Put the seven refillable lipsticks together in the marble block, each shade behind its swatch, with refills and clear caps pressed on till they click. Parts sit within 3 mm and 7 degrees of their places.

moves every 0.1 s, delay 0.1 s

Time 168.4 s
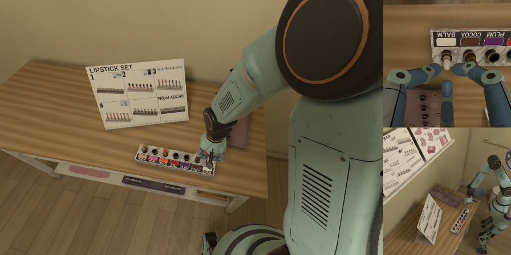C556 R518659325498600501426498567021t500482646i515509646m484509647e536519288 E497556

hold
R502496504
R504491508
R505489515500501500500
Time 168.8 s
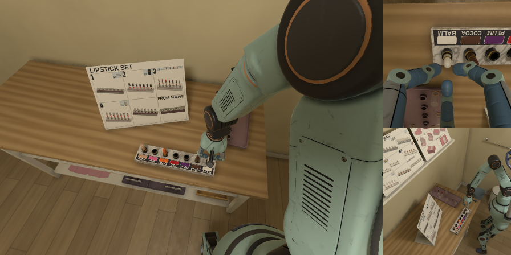C556 R519658326498600501426498567021t500482646i515509646m484509647e536519288 E497556

R504490521500504500500
R502493531500508500500
R499496539499512500500
R498498543499514500500
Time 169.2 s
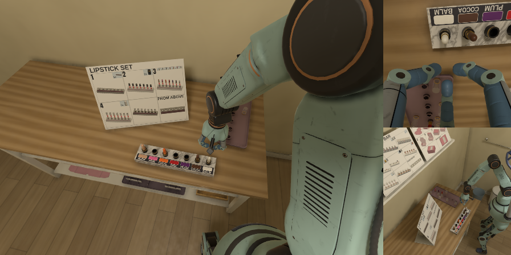C556 R520654337498600501432498573021t500482646i515509646m484509647e538519289 E497556

R498498543500515500500
R500498541501515499500
R505498540501515499500
R514499536500513500500
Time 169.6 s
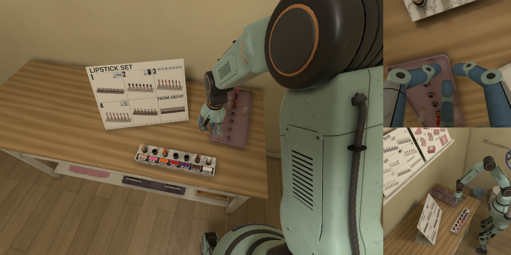C556 R520653356499600500450499586021t500482646i515509646m484509647e537525298 E497556

R523500532500512500500
R529501529501511500500
R532500528501511500500
R534500527500511499500
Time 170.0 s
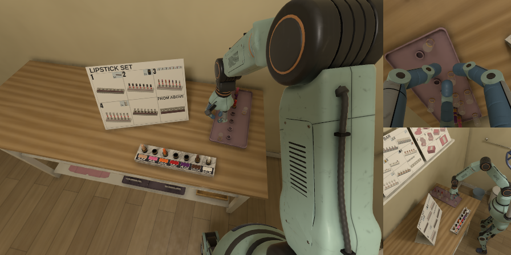C556 R531653370499600500466499594021t500482646i515509646m484509647e541531305 E497556

R534500526500511499500
R533500526500511499500
R534500527500511499500
R532500528500511500500
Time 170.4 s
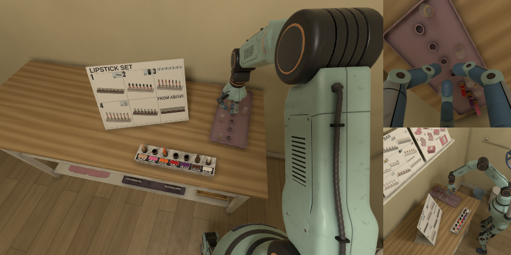C556 R545653381500600499482500598021t500482646i515509646m484509647e548537311 E497556

R529500530501511500500
R521502533501507499500
R513503537500503499500
R506505538
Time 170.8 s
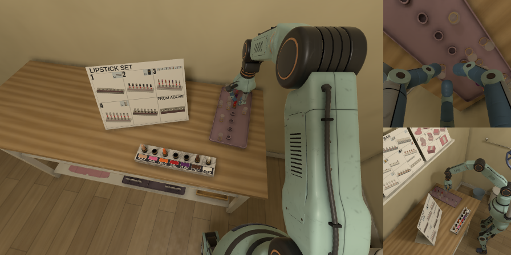C556 R556653395500600499495501600021t500482646i515509646m484509647e554547318 E497556

R502508536
R501514524501500500500
R500519511
R500519503
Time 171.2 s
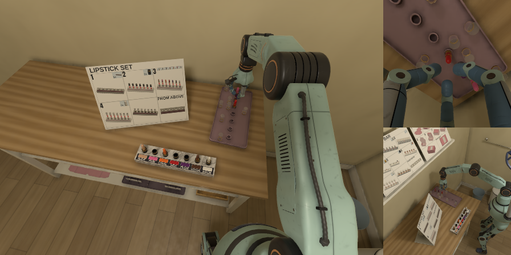C556 R557658407500600499496501600021t500482646i515509646m484509647e555563326 E497556

R500515501
R500508500
hold
R500500500
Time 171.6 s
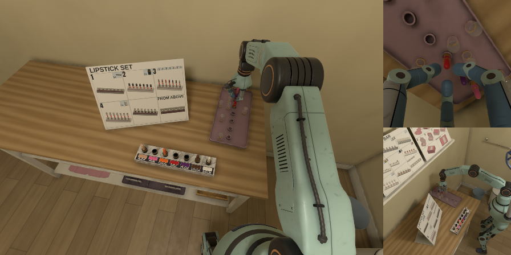C556 R557663408500600500496500600021t500482646i515509646m484509647e555567328 E497556

hold
R500501500
R500504500
R500507500
R500511500
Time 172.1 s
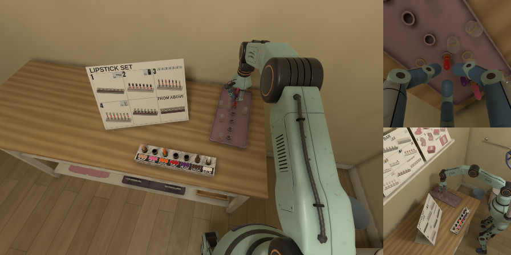C556 R557664408500600500496500600021t500482646i515509646m484509647e555567328 E497556

R500514500
R500516500
R501516500
R501515500
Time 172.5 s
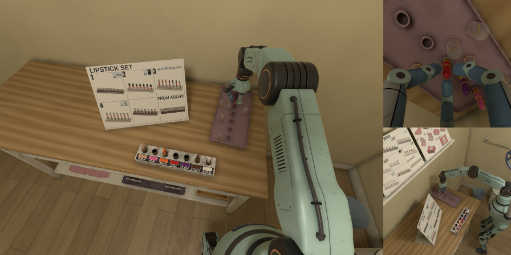C556 R557670408500600500496500600021t500482646i515509646m484509647e555571329 E497556

R501511500
R500508500
R500505500
hold
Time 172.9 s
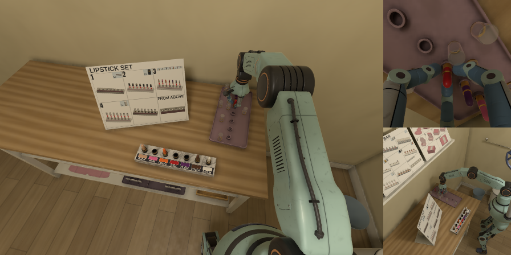C556 R558675408500600500496500600021t500482646i515509646m484509647e555574330 E497556

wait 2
Rt500504500i496497500m504498500
hold
Rt500504500m504498500
Rt500504500i495498500m504497500
